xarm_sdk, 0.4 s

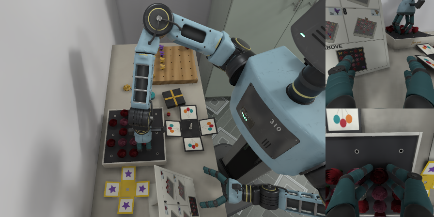R 429 -197 834, 0 0 -100, 35 94 0, 28, tips 18 -22 131, 19 22 131, -19 22 131, -19 -22 131. L 276 64 815, 80 -54 -26, -56 -83 0, 112, tips 19 66 131, 19 -66 131, -19 -66 131, -19 66 131. Base. Camera 483 142 1642, -20 -49 -85, -92 39 -1
right.set_servo_cartesian([428.8, -197.0, 834.1, -179.9, 0.0, 159.8])
right.set_gripper_position(213)
right.move_thumb(18.4, -22.0, 131.4)
right.move_index(18.6, 22.2, 131.0)
right.move_middle(-18.6, 22.2, 131.2)
right.move_ring(-18.6, -22.3, 130.9)
left.set_servo_cartesian([275.5, 63.8, 815.3, 179.7, -74.8, -33.9])
left.set_gripper_position(850)
left.move_thumb(18.6, 66.1, 131.1)
left.move_index(18.6, -66.1, 131.0)
left.move_middle(-18.6, -66.1, 131.1)
left.move_ring(-18.6, 66.1, 131.0)
base.move(0.0, 0.0, 0.0)

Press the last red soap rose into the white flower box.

right.set_servo_cartesian([426.2, -201.0, 866.0, -179.9, 0.1, 160.1])
right.set_gripper_position(211)
right.move_thumb(18.4, -21.9, 131.5)
right.move_index(18.6, 21.9, 130.9)
right.move_middle(-18.6, 23.0, 131.4)
right.move_ring(-18.6, -22.9, 131.2)
left.set_servo_cartesian([275.6, 63.7, 815.3, 179.7, -74.9, -33.8])
left.move_thumb(18.6, 66.1, 131.0)
left.move_index(18.6, -66.2, 131.0)
left.move_middle(-18.6, -66.2, 131.0)
base.move(0.1, 0.0, 0.0)
